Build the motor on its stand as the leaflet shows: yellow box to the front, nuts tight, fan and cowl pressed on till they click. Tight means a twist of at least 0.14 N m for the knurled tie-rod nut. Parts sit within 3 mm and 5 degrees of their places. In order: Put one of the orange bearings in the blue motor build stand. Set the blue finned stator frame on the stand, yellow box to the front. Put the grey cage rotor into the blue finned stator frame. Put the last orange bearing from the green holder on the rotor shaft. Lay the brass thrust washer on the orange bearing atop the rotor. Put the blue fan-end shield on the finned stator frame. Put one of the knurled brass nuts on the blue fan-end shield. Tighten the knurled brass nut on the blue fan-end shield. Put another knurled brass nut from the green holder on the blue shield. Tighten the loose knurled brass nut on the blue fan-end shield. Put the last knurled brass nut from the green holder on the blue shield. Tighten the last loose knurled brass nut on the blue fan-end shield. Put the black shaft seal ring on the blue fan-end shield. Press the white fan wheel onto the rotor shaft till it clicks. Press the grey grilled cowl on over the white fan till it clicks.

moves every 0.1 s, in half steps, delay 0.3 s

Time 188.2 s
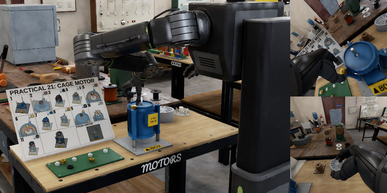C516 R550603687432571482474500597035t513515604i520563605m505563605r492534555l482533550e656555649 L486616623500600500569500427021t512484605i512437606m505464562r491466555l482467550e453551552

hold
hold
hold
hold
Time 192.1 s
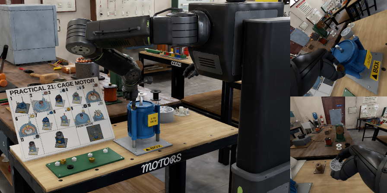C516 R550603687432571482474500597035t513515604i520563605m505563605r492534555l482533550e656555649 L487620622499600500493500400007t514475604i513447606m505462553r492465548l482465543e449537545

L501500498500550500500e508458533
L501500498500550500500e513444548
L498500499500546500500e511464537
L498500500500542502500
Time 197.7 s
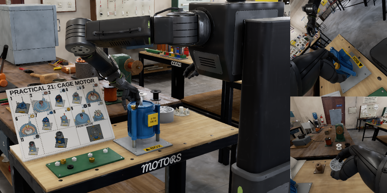C516 R550603687432571482474500597035t513515604i520563605m505563605r492534556l482533550e656555649 L483619616500600500417500444024t512484605i513432606m505464562r492466555l482467550e448539542

L481500517i497509498
L482500521i496508498
L493500522i497501499
L502500516i498498500
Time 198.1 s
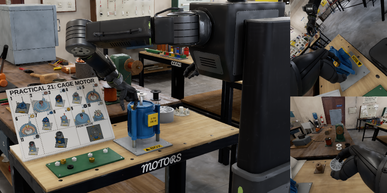C516 R550603686432571482474499597035t513515604i520563605m505563605r492534556l482533550e656555649 L481619615500600499417500444020t512484605i516438606m505464562r492466555l482467550e448540542

L509498512i498496501
L512498509i498495501
L514498509i498493502
L518500508i498490502
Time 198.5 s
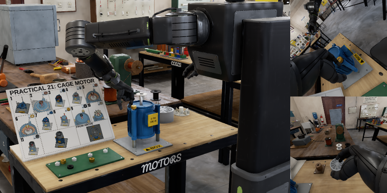C516 R549603687432571482474500597035t513515604i520563605m505563605r492534556l482533550e656555649 L479619620500600500417500444017t512484605i513445604m506464562r492466555l482467550e449540544

L522500505i498487502e502492518
L526500498i498485502e501492512
L527500492i498484501
L525500486i499486500
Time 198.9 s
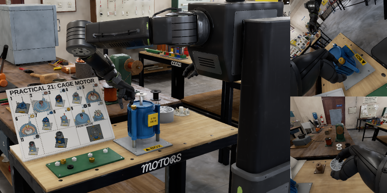C516 R549603687432571482474500597035t513515604i520563605m505563605r492534556l482533550e656555649 L480619621500600500418500443016t512484605i513447604m506464562r492466555l482467550e449540546

L516498482
L508498482i501504500
L502500483i501508500
L500500482i501507500
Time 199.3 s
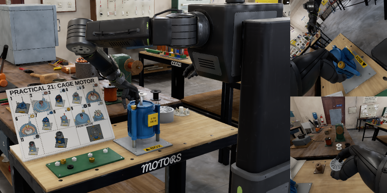C516 R550603687432571482474500597035t513515604i520563605m505563605r492534556l482533550e656555649 L484619620499600500418499443024t512484605i511430605m506464562r492466555l482467550e449539546

L496500482i501504500
L492500481i501505500
L488500484i501506500
L483500488i501507500
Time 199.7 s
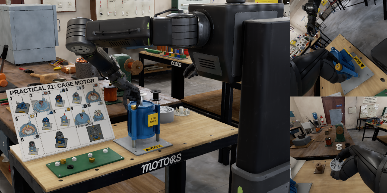C516 R550603687432571482474500597035t513515604i520563605m505563605r492534556l482533550e656555649 L485619618500600500418500443023t512484605i512433605m506464562r492466555l482467550e449539544

L480500494i500509499
L479500499i500510499
L479500505
L480500511i499509499
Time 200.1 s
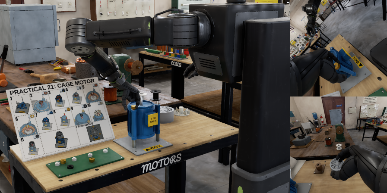C516 R550603687432571482474500597035t513515604i520563605m505563605r492534556l482533550e656555649 L483619616500600500417500444023t512484605i514433606m506464562r492466555l482467550e448539542

L481500517i497507499
L488500519i497501499
L498500517i498498500
L503498514i499496500
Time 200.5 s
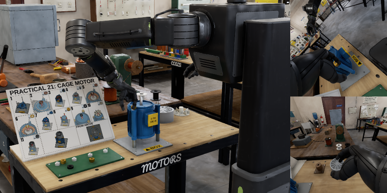C516 R550603686432571482474500597035t513515604i520563605m505563605r492534556l482533550e656556650 L480619616500600500417500444018t512484605i514444605m506464562r492466555l482467550e448540542

L507498513i499493501
L511500514i499491501
L517500510i499490501
L520500508i499488502
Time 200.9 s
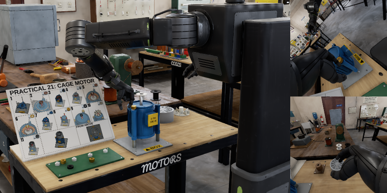C516 R550603687432571482474500597035t513515604i520563605m505563605r492534556l482533550e656555649 L479619619500600500418500443016t512484605i513446604m506464562r492466555l482467550e449540544

L523500503i499486502
L526500496i499485502
L524500490i500488501e501494506
L518500488e501492504
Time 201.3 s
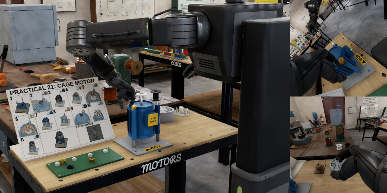C516 R549603687432571482474500597035t513515604i520563605m505563605r492534556l482533550e656555649 L480619621500600500418500443018t512484605i512444604m506464562r492466555l482467550e449540546

L510500489i501504500
Li500507500
L501500498
Li500504500
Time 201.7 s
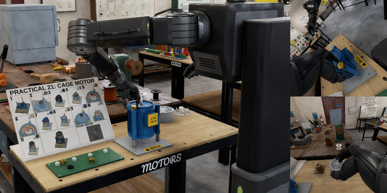C516 R550603687432571482474500597035t513515604i520563605m505563605r492534556l482533550e656555649 L484619620499600500418499443025t512484605i512430606m506464562r492466555l482467550e449539547

Li501504499
Li501504499
hold
L499498496i500504500
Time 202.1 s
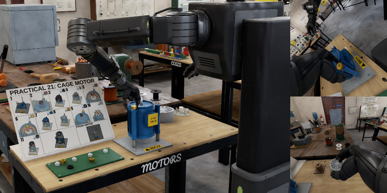C516 R550603687432571482474500597035t513515604i520563605m505563605r492534556l482533550e656555649 L485619620500600500418500443022t512484605i512435606m506464562r492466555l482467550e449539547

L502498491
L503498487i500505500
L502498481i500506499
L499498480
L494500481i501506499
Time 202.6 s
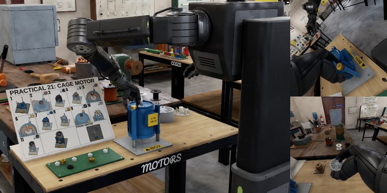C516 R550603687432571482474500597035t513515604i520563605m505563605r492534556l482533550e656555649 L485619620500600500418500443022t512484605i512436606m506464562r492466555l482467550e449539546

L490500482
L486500485i501507499
L483500488i500508499
L480500494
